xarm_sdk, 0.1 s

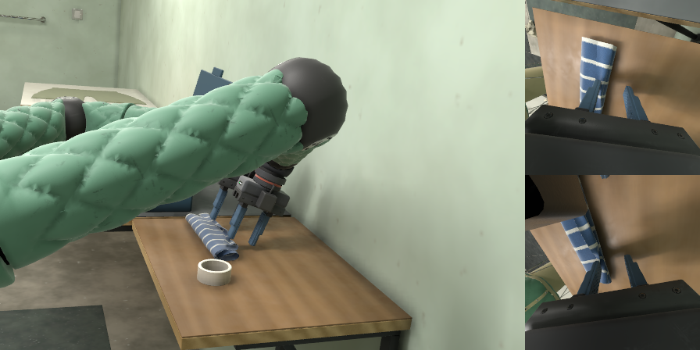R 726 260 32, -33 3 -94, 94 -9 -33, 42. L 729 380 33, -33 3 -94, 94 -9 -33, 42. Camera 215 -846 476, 43 87 -24, 90 -41 11
right.set_servo_cartesian([726.5, 259.9, 32.1, -160.6, -0.2, 84.7])
right.set_gripper_position(324)
left.set_servo_cartesian([728.6, 379.7, 33.0, -160.8, 0.0, 84.5])
left.set_gripper_position(322)

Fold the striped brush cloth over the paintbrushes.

right.set_servo_cartesian([732.0, 260.0, 32.6, -161.9, -0.1, 84.8])
left.set_servo_cartesian([736.1, 379.3, 33.6, -162.2, 0.1, 84.6])
